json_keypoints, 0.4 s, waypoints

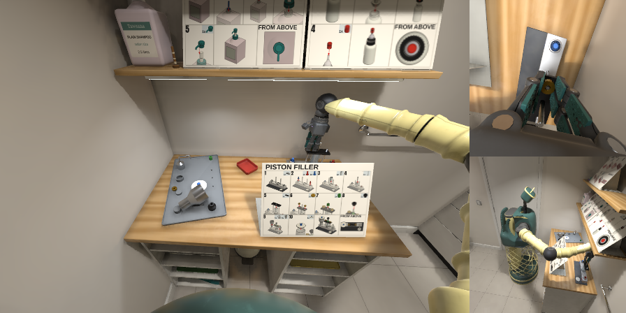R 851 -390 173, 0 0 -100, 100 -10 0, 22. Base. Camera 137 1 642, 79 2 -61, 3 -100 0
{"arm": {"points": [851.2, -390.7, 292.6, 830.5, -388.4, 172.6, 871.9, -392.4, 172.6]}, "base": [0.0, 0.0, 0.000]}

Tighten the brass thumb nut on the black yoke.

{"arm": {"points": [851.4, -390.6, 293.1, 841.6, -377.0, 173.1, 861.4, -403.4, 173.1]}}
